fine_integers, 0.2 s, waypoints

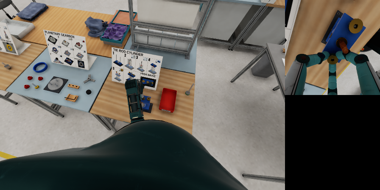R 505 141 958, -1 0 -100, -100 4 1, 19, tips 0 -17 151, 16 9 151, -15 9 151. Base. Camera 96 15 1720, 48 11 -87, 21 -98 0
50459,14102,95762,21711,-22605,-3,1869,0,-1720,15101,1554,897,15093,-1540,889,15094,0,0,0

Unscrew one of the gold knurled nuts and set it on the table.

50473,14106,96054,22918,-21488,74,402,0,849,13515,-1633,-895,12600,1660,-911,12597,-5,0,0
